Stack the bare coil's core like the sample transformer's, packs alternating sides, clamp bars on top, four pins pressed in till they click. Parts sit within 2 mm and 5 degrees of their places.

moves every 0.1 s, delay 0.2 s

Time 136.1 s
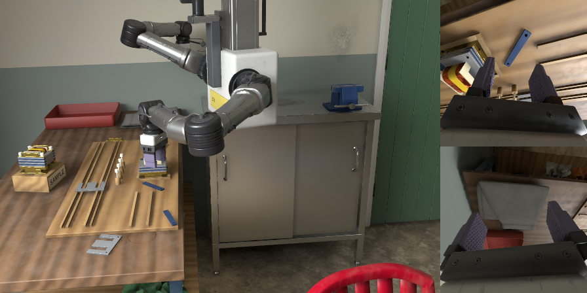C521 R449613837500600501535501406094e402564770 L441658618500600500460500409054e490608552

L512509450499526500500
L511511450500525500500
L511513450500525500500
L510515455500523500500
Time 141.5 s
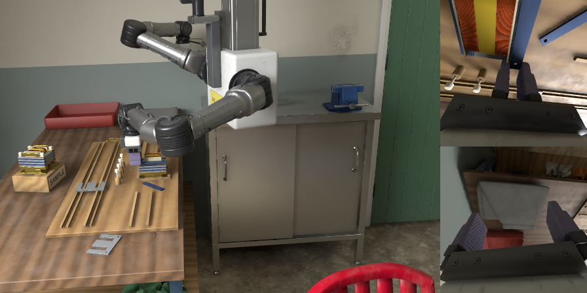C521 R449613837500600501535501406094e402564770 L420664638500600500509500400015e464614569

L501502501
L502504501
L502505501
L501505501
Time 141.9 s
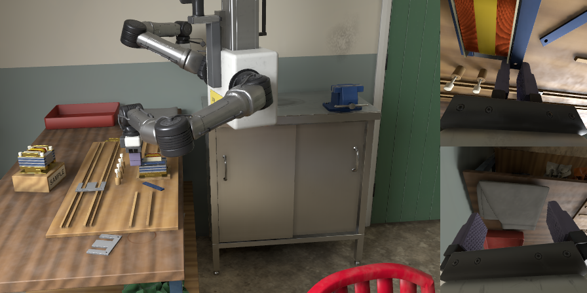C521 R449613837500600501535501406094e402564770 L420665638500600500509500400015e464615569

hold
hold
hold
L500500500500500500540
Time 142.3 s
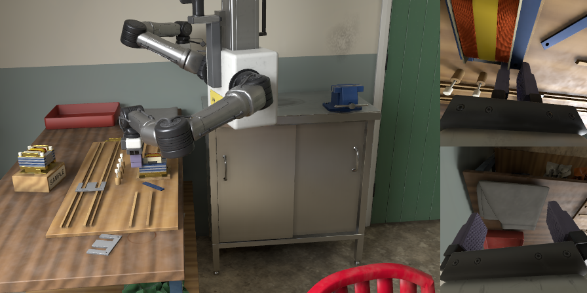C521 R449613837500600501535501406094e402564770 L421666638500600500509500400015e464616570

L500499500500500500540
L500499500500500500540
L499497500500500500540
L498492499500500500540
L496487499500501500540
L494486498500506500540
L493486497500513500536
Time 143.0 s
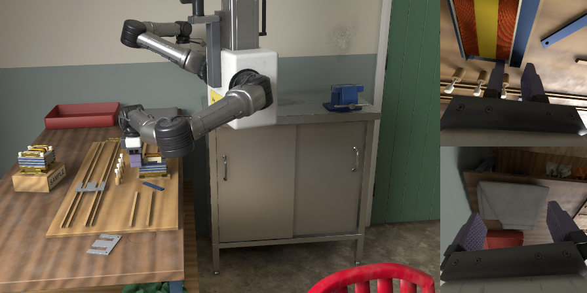C521 R449613837500600501535501406094e402564770 L420665638500600500509500400033e464615569

L492485495500524500500
L491484493500532500500
L490484491500538500500
L489485490500542500500
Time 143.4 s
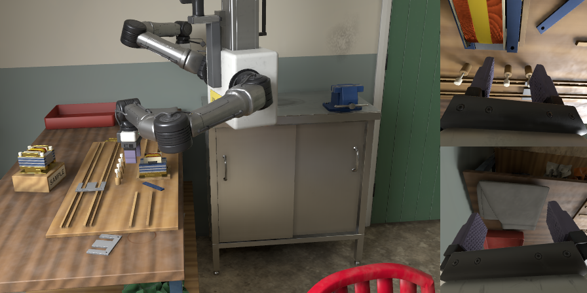C521 R449613837500600501535501406094e402564770 L418659637500600500490500400061e463611569

L489486490500544500500e499487500
L489486491500544500500e499487500
L489487491500544500500e500488499
L489489490500544500500
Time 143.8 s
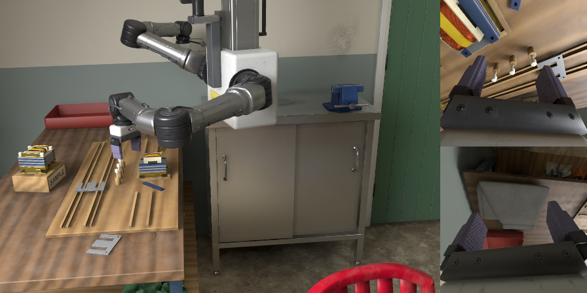C521 R449613837500600501535501406094e402564770 L413652633500600500437500422078e464607569

L489490490500544500500
L489491490500544500500
L489492491500544501500
L489494491500544501500
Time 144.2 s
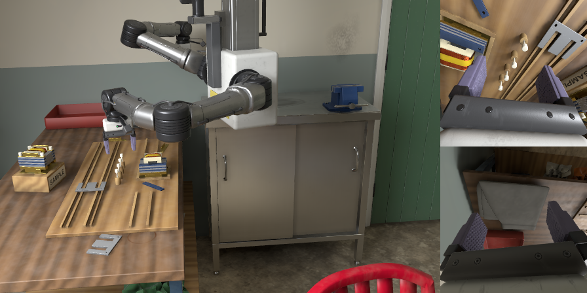C521 R449613837500600501535501406094e402564770 L408647628500600500402500481078e464603568

L489497490499544500500
L488500490499544500500e499497501
L489503491500544500500e500497500
L489506491500544500500
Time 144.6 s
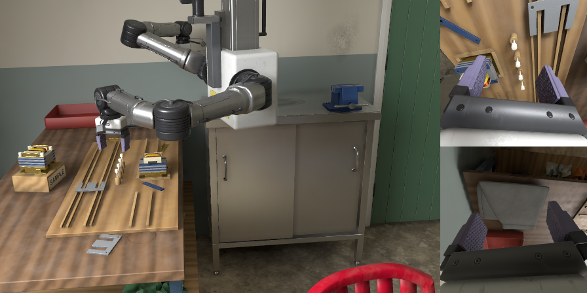C521 R449613837500600501535501406094e402564770 L404645624500600499410500543078e463602569

L490512491500543500500
L491516492500542501500
L492524492500538501500
L493530493500532500500
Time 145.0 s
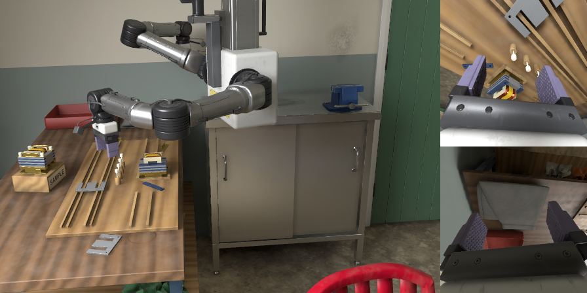C521 R449613837500600501535501406094e402564770 L399648620500600500451500587078e463604569

L495536495500521500500
L497536497500511500500
L499530499500504500500e501512501
L500521499
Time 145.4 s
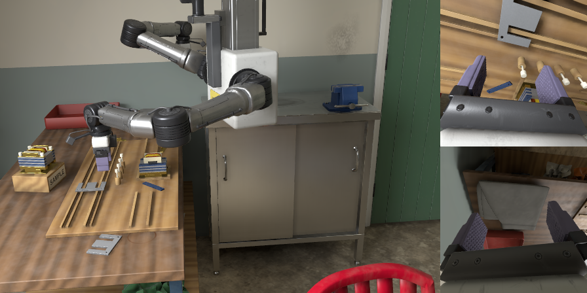C521 R449613837500600501535501406094e402564770 L397661618499600500488500599078e463611570

L500510499
hold
hold
L500505500
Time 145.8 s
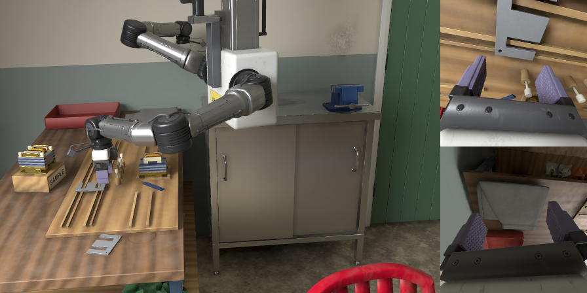C521 R449613837500600501535501406094e402564770 L396669618500600500490500600078e463613570

L500510500
L500515500
L500515500
L500514500
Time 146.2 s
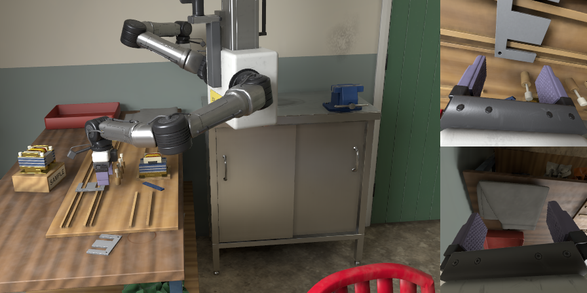C521 R449613837500600501535501406094e402564770 L396671618500600500490500600078e463614571

L500510500
L500506500
hold
hold
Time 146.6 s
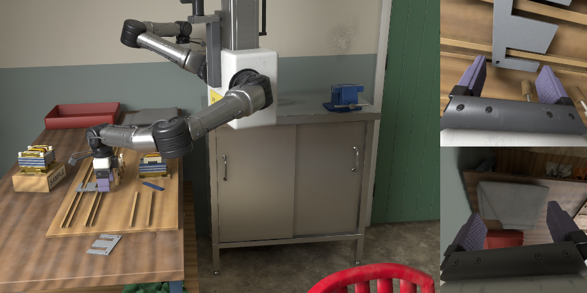C521 R449613837500600501535501406094e402564770 L397676618500600500490500600078e463617571

L500501500500501500500
L501502500
hold
L501502500500500500500
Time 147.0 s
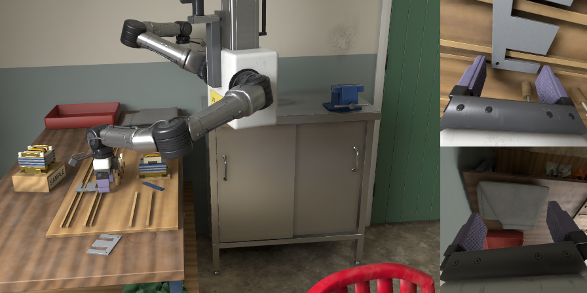C521 R449613837500600501535501406094e402564770 L396676618500600500491500600078e463617571

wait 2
L501502500500500500460
L501502500500500500460
L501502500500500500460
hold
L501502501500500499460
L501502499500500499460
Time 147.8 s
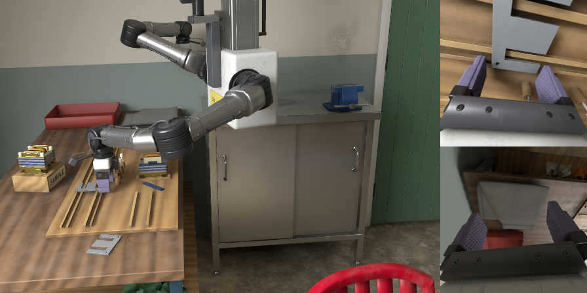C521 R449613837500600501535501406094e402564770 L396676618499600500491500600070e463617571

L501502499500500500490
L501502499500500500490
L501502499500500500490
hold
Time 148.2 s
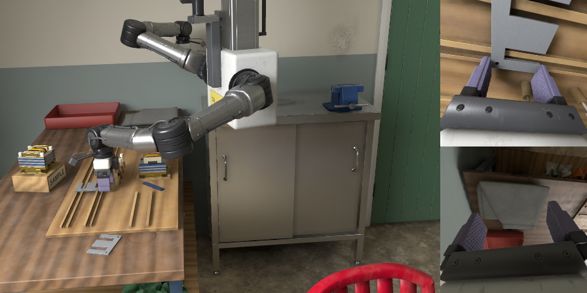C521 R449613837500600501535501406094e402564770 L396676618499600500491500600063e463617571

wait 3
L499495500
L498486502500499500500
L496473507500496500500
L496465511500491500500
L499465516500480500500e493482504
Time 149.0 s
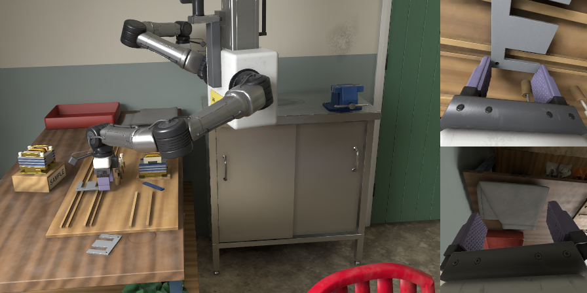C521 R449613837500600501535501406094e402564770 L396673618499600500490500599063e462615571

L502470519500468500500e493485505
L505476522500460500500e493489506
L507480525500458500500e492493508
L508484525500456500500e492494508
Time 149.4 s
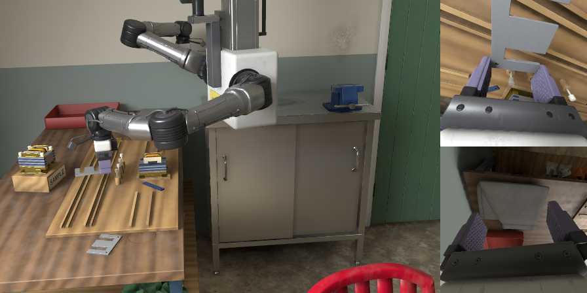C521 R449613837500600501535501406094e402564770 L396660625500600500457500590063e459609574

L508487523500456500500
L509492522500456500500
L510493523500456500500
L510497523500455500500
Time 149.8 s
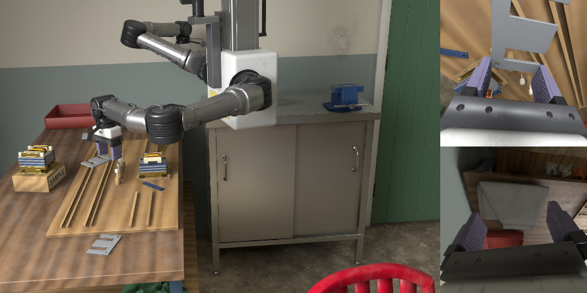C521 R449613837500600501535501406094e402565770 L399654634500600499416500555063e456607576

L510497523500456500500
L511498522500456500500
L512499521500456500500e494502509
L512501522500455500500e494501509
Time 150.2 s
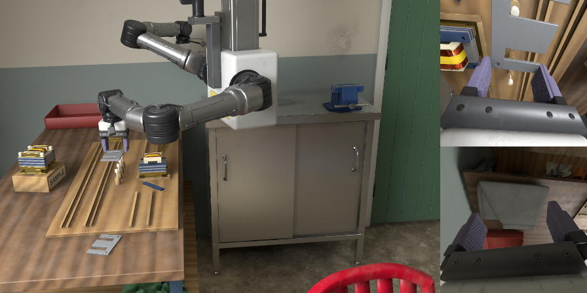C521 R449613837500600501535501406094e402565770 L404652645500600500401500487063e453609580

L511501522500455500500
L511503521500456499500
L512504519500456499500
L512506517500456500500
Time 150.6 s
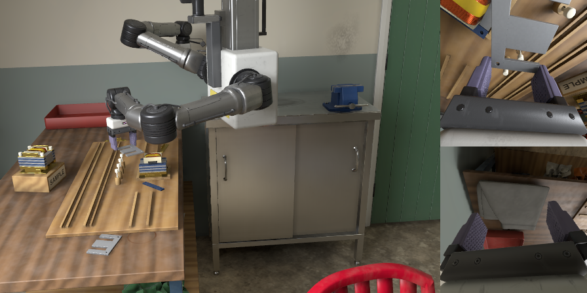C521 R449613837500600501535501406094e402564770 L408653654500600500428500431063e450610584

L512507516499457500500
L512509513500462499500e497508507
L511511510500469499500e498509506
L510514505500479500500e501509501
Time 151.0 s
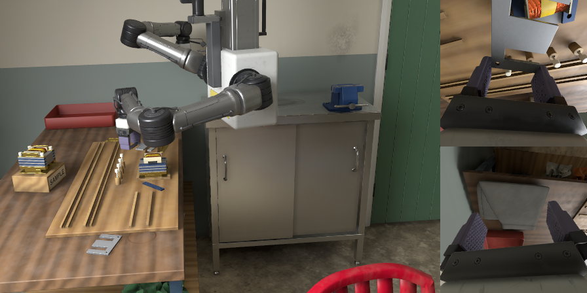C521 R449613837500600501535501406094e402564770 L413655660500600500474500403063e449613587

L509516501500488500500
L507517497
L504515495500499499500
L502509496
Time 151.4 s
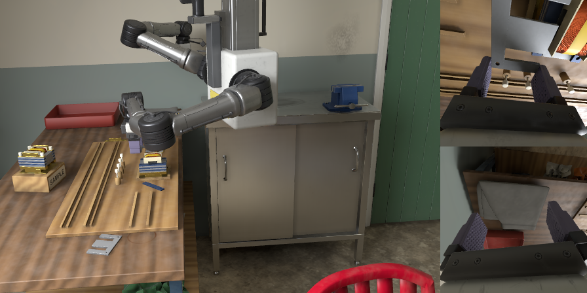C521 R449613837500600501535501406094e402564770 L417661663500600500507500400063e449617588

hold
L500500500
hold
L501500500
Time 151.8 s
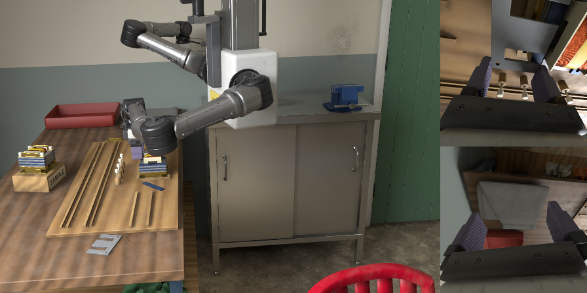C521 R449613837500600501535501406094e402564770 L418665662501600500508500400063e450620587

L502501499
L503502498
L503502497
L502501496
L501500496
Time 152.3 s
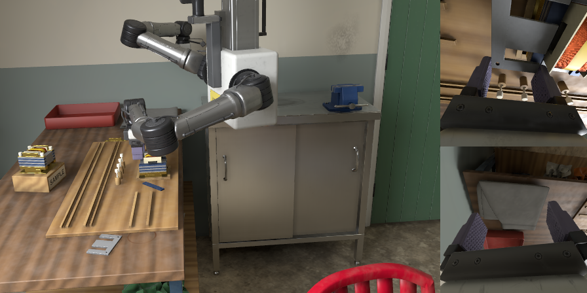C521 R449613837500600501535501406094e402564770 L419666661501600500508500400063e451620586

L500500495
L500499495
L500499494
L500499495
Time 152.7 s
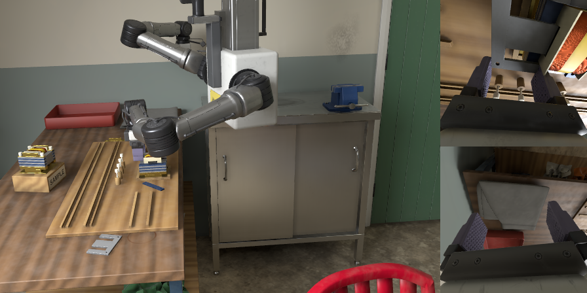C521 R449613837500600501535501406094e402564770 L419666660501600500508500400063e452620585

L501500495
L501499495
L501499494
L500499494
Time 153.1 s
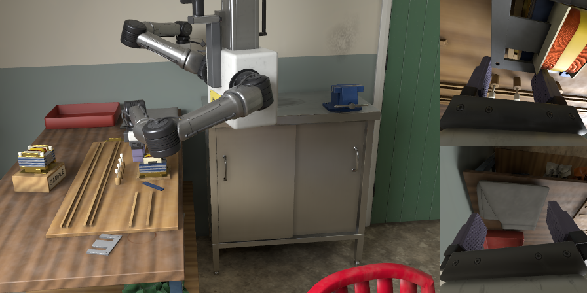C521 R449613837500600501535501406094e402564770 L419666658501600500508500400063e453620583

L500500495
L500500495
L501500495
L501500494
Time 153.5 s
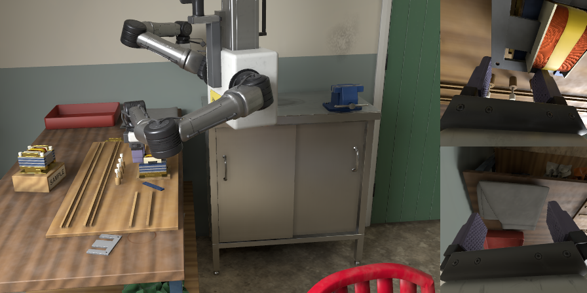C521 R449613837500600501535501406094e402564770 L420666655501600500508500400063e455620581

L500500495
L500499496
hold
hold
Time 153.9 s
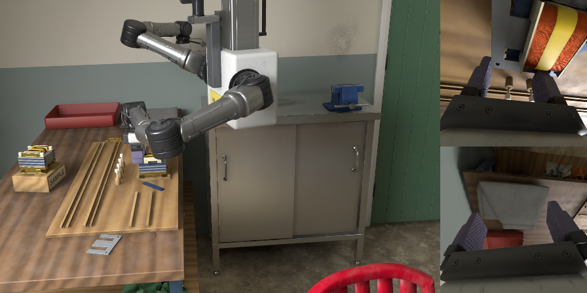C521 R449613837500600501535501406094e402564770 L420666653501600500508500400063e456620580

L500500500
hold
L500500500500499500514
L500499500500499500506
L500499500500500500500
hold
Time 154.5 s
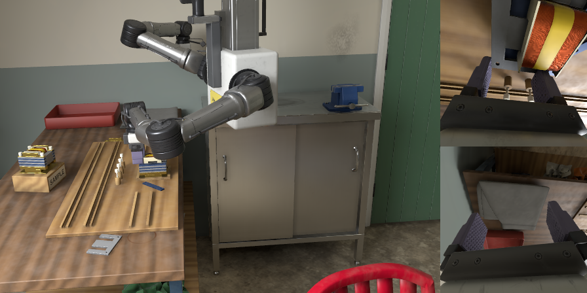C521 R449613837500600501535501406094e402564770 L420666653501600500508500400063e456620579

hold
hold
hold
hold
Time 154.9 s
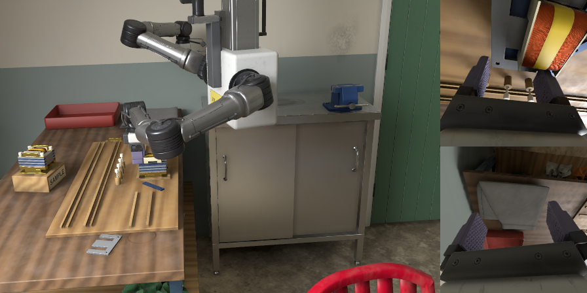C521 R449613837500600501535501406094e402564770 L420666653501600500508500400069e456620579

L500499500
L500498500
L500496500
L500495500
L500496500
hold
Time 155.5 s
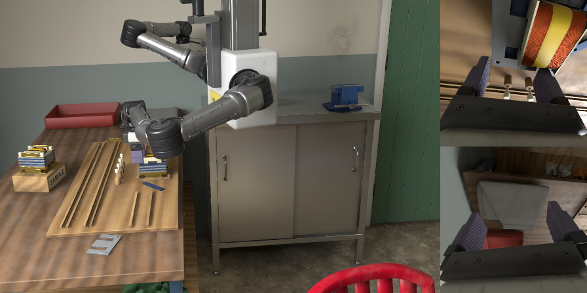C521 R449613837500600501535501406094e402564770 L420665653501600500508500400069e456620579

hold
L500499492500500500525
L502499485500499500500
L512499488
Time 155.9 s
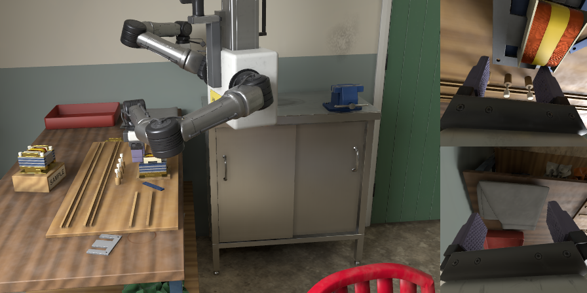C521 R449613837500600501535501406094e402564770 L420664652501600500508500400069e456619579

L523500497
L529499502499500500500
L528499503497500500500
L520498503493500499500
